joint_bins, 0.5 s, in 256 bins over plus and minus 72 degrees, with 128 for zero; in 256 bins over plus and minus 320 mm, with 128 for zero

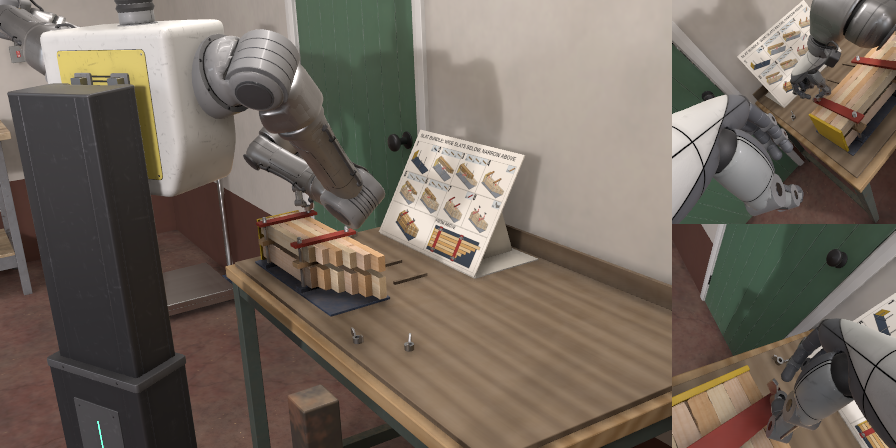R joints 41 7 -58 93 5 -90 67, 606 80 154, -1 -1 -100, 100 5 -2, 12, tips 16 30 123, 19 69 123, 7 48 70, -11 46 61. L joints 86 95 -102 127 104 -28 -10, 521 340 315, -7 -7 -99, -66 75 0, 40, tips 14 -23 135, 24 -79 136, 6 -79 135, -11 -79 132. Torso joints 889. Base. Camera -938 -1058 716, 78 54 -31, 54 -84 -8

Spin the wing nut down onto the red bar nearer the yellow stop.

137 133 124 125 150 154 99 94 126 121 131 127 135 131 128 128 132 128 127 131 128 128 128 128 129 128 127 99 128 128 128 128 128 128 128 128 128 128 128 128 128 128 128 128
